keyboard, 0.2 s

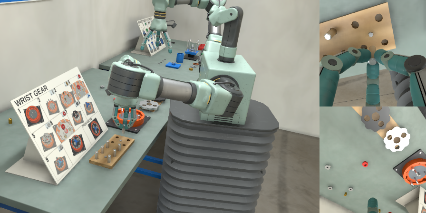R 25 381 1669, 0 100 0, -4 0 -100, 142, tips 0 -82 147, 71 41 147, -71 41 147. L -79 586 1155, 0 100 0, 6 0 100, 6, tips 0 11 146, 10 -5 146, -10 -5 146. Base. Camera 676, 4 39 92, 99 -11 0

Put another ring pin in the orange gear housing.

L> a10 r11 w41 q12 x6
